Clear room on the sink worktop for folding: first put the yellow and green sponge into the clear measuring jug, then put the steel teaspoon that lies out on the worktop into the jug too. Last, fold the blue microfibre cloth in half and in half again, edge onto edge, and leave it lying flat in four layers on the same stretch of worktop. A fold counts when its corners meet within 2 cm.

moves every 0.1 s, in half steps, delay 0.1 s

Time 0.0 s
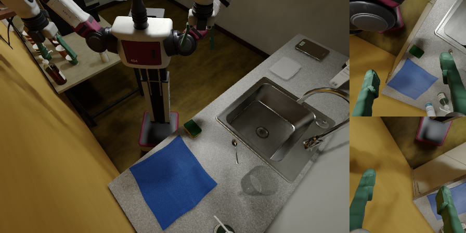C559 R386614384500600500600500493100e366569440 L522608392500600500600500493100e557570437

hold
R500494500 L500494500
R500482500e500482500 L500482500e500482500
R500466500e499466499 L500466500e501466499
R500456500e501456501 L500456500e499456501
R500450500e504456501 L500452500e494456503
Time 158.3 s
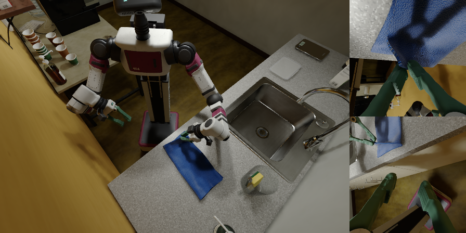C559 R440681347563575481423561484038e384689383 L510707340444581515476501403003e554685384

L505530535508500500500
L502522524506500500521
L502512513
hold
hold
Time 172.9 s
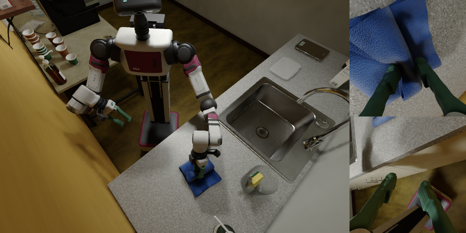C559 R440681347563575481423561484038e384689383 L528711292505590457534458416027e544680370

L499484499
L500466497
L504444501
L510428507500500500515
L530424521501500496500
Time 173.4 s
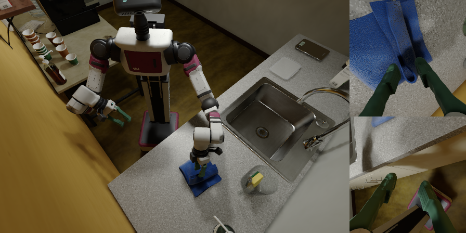C559 R440681347563575481423561484038e384689383 L529701292505590457534457416027e545677369

L547430534504498493521
L557444544508494491500
L559456543510494490523
L547470534507494490500
L533484523507496493500
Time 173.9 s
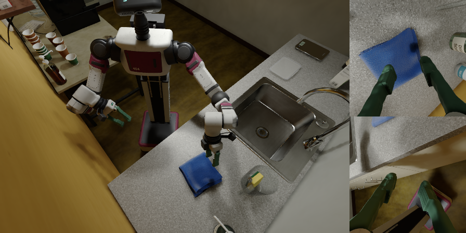C559 R440681347563575481423561484038e384689383 L543685302514591461534459415046e555667370

L516494512504498496500
hold
hold
hold
hold
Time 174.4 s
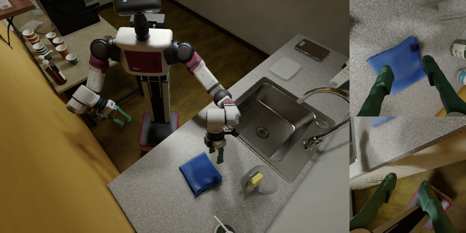C559 R440681347563575481423561484038e384689383 L545684305517592463534460415050e558665371

hold
hold
hold
hold
hold
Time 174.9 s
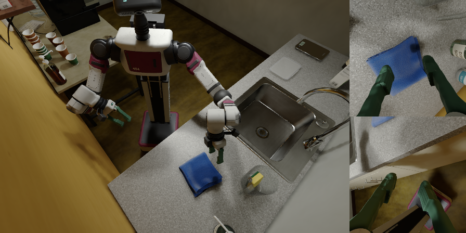C559 R440681347563575481423561484038e384689383 L545684304517592463534460415050e558665371

done
